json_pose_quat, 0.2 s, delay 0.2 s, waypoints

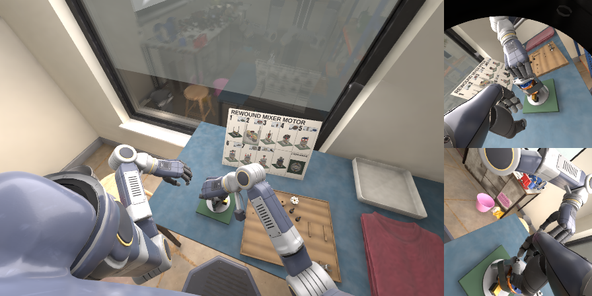R 340 147 135, 13 4 -99, -30 95 0, 5, tips 18 32 107, 18 61 108, 7 44 74, -10 40 66, -21 39 60. L 350 286 154, 10 -18 -98, -46 87 -21, 19, tips 15 -30 125, 21 -64 125, 4 -65 126, -12 -65 122, -28 -67 109. Base. Camera 105 28 764, 60 22 -77, 34 -94 0
{"right": {"position": [0.340, 0.147, 0.135], "rotation": [0.069, -0.154, 0.986, 0.012], "gripper": 0.005, "thumb": [0.018, 0.032, 0.107], "index": [0.018, 0.061, 0.108], "middle": [0.007, 0.044, 0.074], "ring": [-0.010, 0.040, 0.066], "little": [-0.021, 0.039, 0.060]}, "left": {"position": [0.350, 0.286, 0.154], "rotation": [0.027, -0.239, 0.965, -0.100], "gripper": 0.019, "thumb": [0.015, -0.030, 0.125], "index": [0.021, -0.064, 0.125], "middle": [0.004, -0.065, 0.126], "ring": [-0.012, -0.065, 0.122], "little": [-0.028, -0.067, 0.109]}, "base": [0.000, 0.000, 0.000]}

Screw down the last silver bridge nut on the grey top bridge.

{"right": {"position": [0.340, 0.148, 0.135], "rotation": [0.067, -0.277, 0.958, 0.020], "gripper": 0.006, "thumb": [0.018, 0.031, 0.107], "index": [0.018, 0.060, 0.107], "middle": [0.006, 0.044, 0.074], "little": [-0.021, 0.039, 0.059]}, "left": {"rotation": [0.028, -0.245, 0.964, -0.098], "middle": [0.004, -0.064, 0.126], "ring": [-0.012, -0.066, 0.122], "little": [-0.027, -0.067, 0.109]}}
